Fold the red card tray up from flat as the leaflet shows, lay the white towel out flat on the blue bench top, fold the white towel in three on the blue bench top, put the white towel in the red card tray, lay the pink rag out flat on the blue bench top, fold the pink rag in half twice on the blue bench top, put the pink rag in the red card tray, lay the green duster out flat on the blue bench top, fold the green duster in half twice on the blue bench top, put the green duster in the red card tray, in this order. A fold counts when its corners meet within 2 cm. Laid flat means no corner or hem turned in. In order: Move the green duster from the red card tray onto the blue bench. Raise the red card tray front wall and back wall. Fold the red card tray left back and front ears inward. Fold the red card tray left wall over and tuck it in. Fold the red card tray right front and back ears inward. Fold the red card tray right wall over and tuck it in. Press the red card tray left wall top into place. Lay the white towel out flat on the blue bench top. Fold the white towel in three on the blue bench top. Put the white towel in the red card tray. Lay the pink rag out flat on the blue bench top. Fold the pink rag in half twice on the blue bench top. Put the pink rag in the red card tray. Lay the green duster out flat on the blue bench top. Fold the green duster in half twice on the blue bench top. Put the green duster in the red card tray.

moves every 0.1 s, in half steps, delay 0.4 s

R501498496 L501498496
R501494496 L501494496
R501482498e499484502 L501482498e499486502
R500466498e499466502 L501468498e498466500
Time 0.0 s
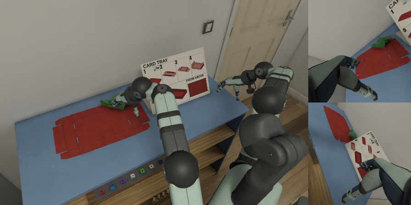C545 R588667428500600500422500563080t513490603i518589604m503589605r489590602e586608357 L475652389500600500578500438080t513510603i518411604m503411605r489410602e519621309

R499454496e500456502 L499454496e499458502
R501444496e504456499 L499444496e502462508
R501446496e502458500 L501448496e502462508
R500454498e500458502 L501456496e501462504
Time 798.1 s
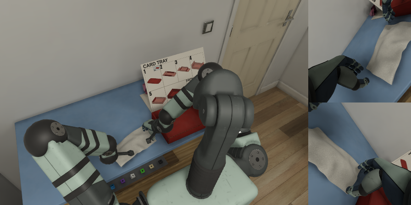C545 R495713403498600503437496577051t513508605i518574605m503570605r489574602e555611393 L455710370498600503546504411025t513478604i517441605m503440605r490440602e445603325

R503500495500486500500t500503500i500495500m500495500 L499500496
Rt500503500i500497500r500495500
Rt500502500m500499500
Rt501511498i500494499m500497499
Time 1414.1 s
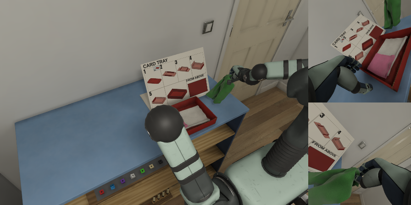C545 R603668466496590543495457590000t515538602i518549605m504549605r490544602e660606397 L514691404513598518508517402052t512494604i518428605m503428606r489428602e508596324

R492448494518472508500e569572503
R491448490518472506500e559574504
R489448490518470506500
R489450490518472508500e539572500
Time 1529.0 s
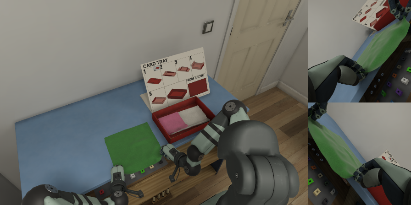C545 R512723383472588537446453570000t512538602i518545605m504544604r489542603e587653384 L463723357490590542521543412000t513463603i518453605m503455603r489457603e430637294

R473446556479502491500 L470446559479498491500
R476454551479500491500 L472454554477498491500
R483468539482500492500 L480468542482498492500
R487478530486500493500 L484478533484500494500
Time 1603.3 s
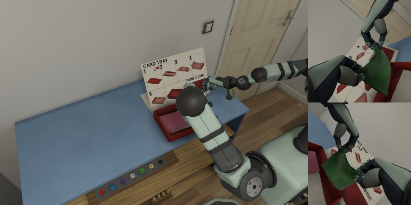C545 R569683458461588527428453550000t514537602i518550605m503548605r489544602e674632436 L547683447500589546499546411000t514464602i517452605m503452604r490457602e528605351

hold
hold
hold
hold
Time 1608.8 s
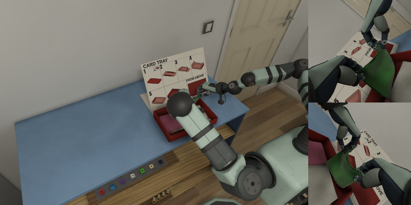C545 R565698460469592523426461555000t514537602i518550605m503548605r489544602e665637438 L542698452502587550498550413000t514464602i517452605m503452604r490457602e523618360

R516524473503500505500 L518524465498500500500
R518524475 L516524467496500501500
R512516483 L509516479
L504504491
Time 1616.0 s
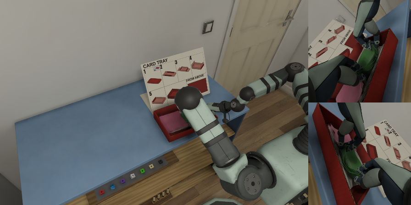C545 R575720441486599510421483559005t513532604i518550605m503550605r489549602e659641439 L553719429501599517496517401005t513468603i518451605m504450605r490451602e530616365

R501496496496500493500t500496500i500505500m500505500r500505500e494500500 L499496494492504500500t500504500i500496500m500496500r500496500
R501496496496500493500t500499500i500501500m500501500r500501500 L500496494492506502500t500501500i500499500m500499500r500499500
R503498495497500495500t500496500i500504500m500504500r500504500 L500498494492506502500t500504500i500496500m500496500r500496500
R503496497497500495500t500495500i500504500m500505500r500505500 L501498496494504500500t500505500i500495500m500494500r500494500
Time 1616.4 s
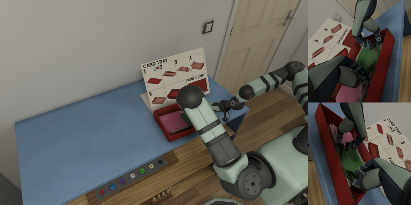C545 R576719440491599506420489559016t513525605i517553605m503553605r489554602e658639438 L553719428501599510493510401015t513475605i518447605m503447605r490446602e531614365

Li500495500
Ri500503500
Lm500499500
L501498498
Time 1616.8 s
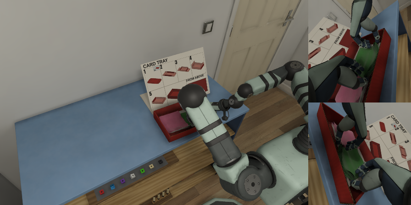C545 R576719440496600503420495560022t512522604i518557605m503557605r489557602e657639438 L553719427500600504489504401021t513478605i518444605m503444605r490443602e532613364

R501496498 L501496498
R502484500 L501484498
R502468501t500499500i500501500m500501500r500501500 L501468496t500501500i500499500m500499500r500499500
R505452503 L497450497e501474471
R505440505500502500500t500498500i500501500m500501500r500501500 L491438496500498502500
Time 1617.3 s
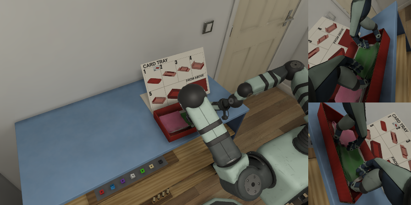C545 R576719440497600502420496560030t512518604i518561605m503561605r489561602e657638438 L553718427501600504489504401029t512482605i518440605m503439605r490439602e532613364

R510432508503508503500t500495500i500504500m500504500r500504500 L480432493504488501500t500505500i500496500m500496500r500496500
R517434508503514505500i500504500m500504500r500504500 L473436490506480499500i500495500m500496500r500496500
R514458505503510503500 L482460492504486499500i500496500
hold
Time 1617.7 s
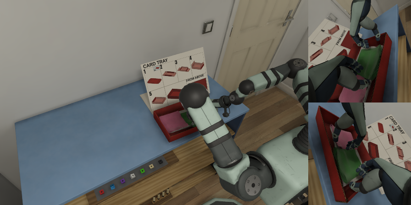C545 R577711441497600502420496560031t512518604i518561605m503562605r489562602e659633436 L552710427501600504489504401031t512482605i518439605m503438605r490438602e533606358

L500500500
L500500500
hold
hold
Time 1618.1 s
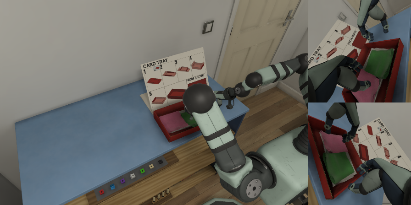C545 R579700442495600505424493565039t512513604i518565605m503565605r489566602e662627434 L548700425500600507499507400039t512486605i518434605m503435605r490434602e533601351

R500498494
L501498496
hold
hold
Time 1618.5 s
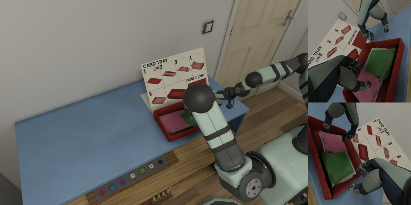C545 R579700443495600504424493565040t512513604i518565605m503566605r489566602e662627434 L548700426500600507499507400040t512487605i518434605m503434605r490434602e534601351

hold
R526486504505510505500t500499500i500501500m500501500r500501500 L488486484506490500500t500501500i500499500m500499500r500499500
R550474510508518508500 L472472472513482501500
R557466513511520510500t500495500i500505500m500505500r500505500e546490495 L468464465515478502500t500505500i500496500m500496500r500496500
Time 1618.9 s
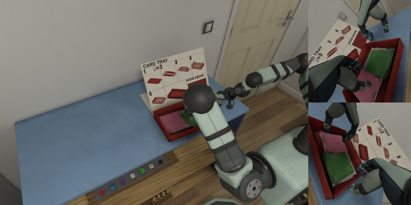C545 R579700442495600505424493565040t512513604i518565605m503566605r489566602e662627434 L548700425500600507499507400040t512487605i518434605m503434605r490434602e533601351

R555466513511522510500t501499500i500501500m500501500r500501500 L468466465513478503500t500501500i500499500m500499500r500499500
R555468515511522510500t501496500i500504500m500504500r500504500 L467472469513478501500t500504500i500497500m500496500r500496500
R558470516510522508500t500499500i500501500m500501500r500501500 L464476470513480501500t501501500i500499500m500499500r500499500
R563474519510520506500t500495500i500505500m500505500r500505500 L457478468513480503500t501505500i500496500m500495500r500495500
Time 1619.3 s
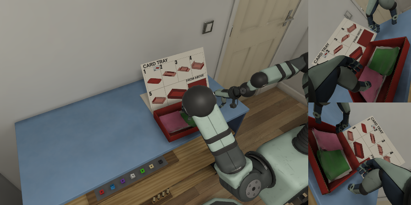C545 R587696445491599511432486572042t512512604i518567605m503567605r489567602e669625433 L543695421498599514510514401042t512488605i518433605m503433605r490433602e533598344

R567478520512520505500t500499500i500501500m500501500r500501500 L451478463514478505500t500501500i500499500m500499500r500499500
R569480522514520507500t500496500i500504500m500504500r500504500 L451478461514478505500t500504500i500496500m500496500r500496500
R568482524512520507500t500499500i500501500m500501500r500501500e544490479 L451478461512480505500t500502500i500498500m500499500r500499500
R561484522512520505500t500495500i500505500m500505500r500505500e532476473 L454482464512480505500t500505500i500495500m500495500r500495500
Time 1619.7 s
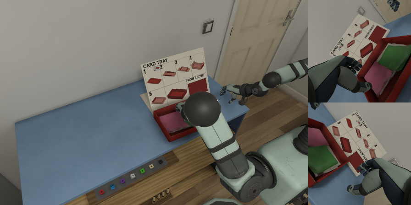C545 R600689449487597520446476581049t513509605i518570605m503570605r489571602e679621430 L534689415494597523525524406048t513491605i518430605m503430605r490430602e532596334

R553486515512518505500t500493500i500507500m500507500r500507500e516468473 L457486469512480505500t500507500i500493500m500493500r500493500
R537490509507512502500t500490500i500510500m500510500r500510500 L467490477507488504500t500510500i500490500m500490500r500490500
R522494505t500489499i500511500m500511500r500511500e517492487 L480494486502496501500t500511499i500490500m500489500r500491500
R513500501t500489499m500510500r500510500 L490498494t500511499i500490499m500489500r500490500
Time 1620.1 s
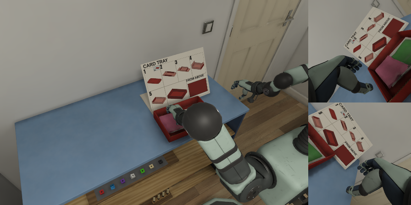C545 R614685455485594531460466585055t513506605i518573605m503573605r489574602e688618425 L523685407486594531538534414055t513495605i518427605m503427605r490426602e530595324

R504498499i500506499 Lr500492500
L501498498t500504499r500495500
hold
hold
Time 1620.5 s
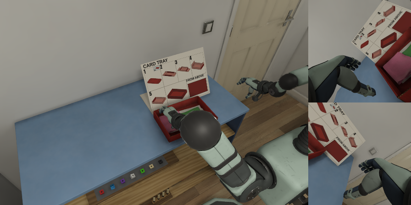C545 R620684456486593534465463586080t512493604i518587605m503586605r489587603e691616422 L518684404483593533542537418080t513506604i518414605m503414606r489415602e528596320

hold
hold
L500498500
R500500500
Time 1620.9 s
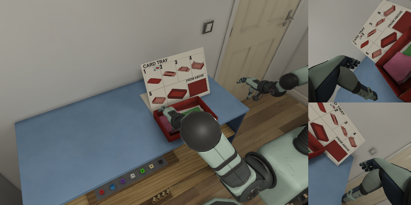C545 R620684456486593534465463586080t513490603i518589604m503589605r489590603e691616422 L518683404483593533542537417080t512511603i518412605m503410606r489410602e528596320

hold
hold
hold
hold
hold
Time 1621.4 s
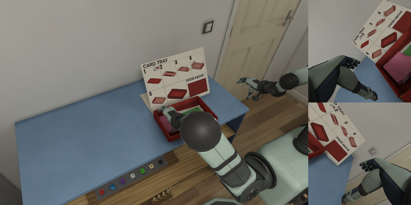C545 R620684457486593534465463586080t512489603i518589604m503589605r489590603e691616422 L518683404483593533542537417080t512511603i518412605m503410606r489410602e528596320

hold
hold
hold
hold
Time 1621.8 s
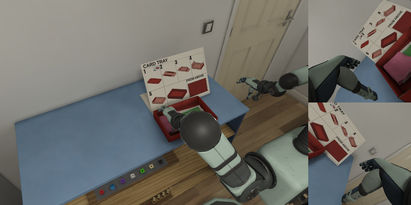C545 R620684457486593534465463586080t512489603i518589604m503589605r489590603e691616422 L518683404483593533542537417080t512511603i518412605m503410606r489410602e528596320

hold
hold
hold
hold
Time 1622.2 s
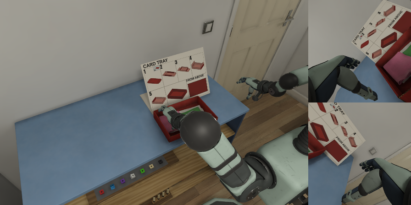C545 R620684457486593534465463586080t512489603i518589604m503589605r489590603e691616422 L518683404483593533542537417080t512511603i518412605m503410606r489410602e528596320

hold
hold
hold
hold
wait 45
done
